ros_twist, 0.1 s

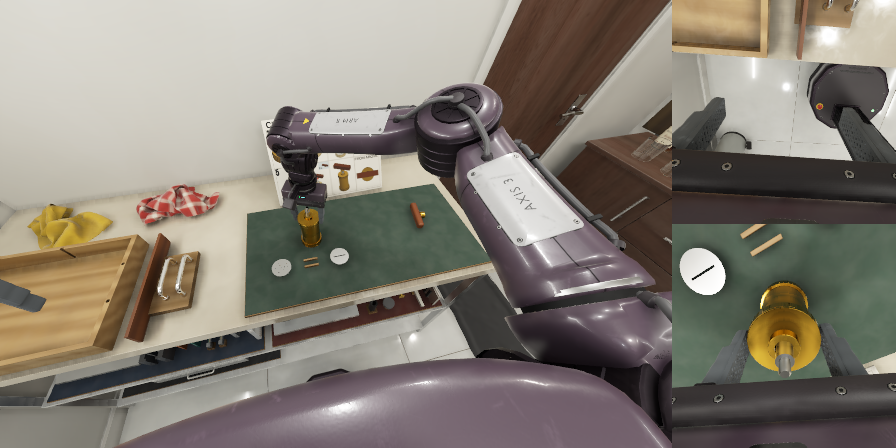R 569 -23 127, 0 0 -100, 37 93 0, 66. L 340 473 292, 0 0 -100, 0 -100 0, 110. Base. Head -12 51. Camera 128 -13 633, 61 -13 -78, -21 -98 0

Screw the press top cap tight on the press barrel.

right_twist: {linear: {x: 0.000, y: 0.000, z: 0.000}, angular: {x: 0.04, y: -0.01, z: -2.13}}
right_gripper: {position: 0.056}
left_twist: {linear: {x: 0.000, y: 0.000, z: 0.000}, angular: {x: 0.00, y: 0.00, z: 0.00}}
left_gripper: {position: 0.110}
cmd_vel: {linear: {x: 0.000, y: 0.000}, angular: {z: 0.00}}
head: {pan: 0.00, tilt: 0.00}
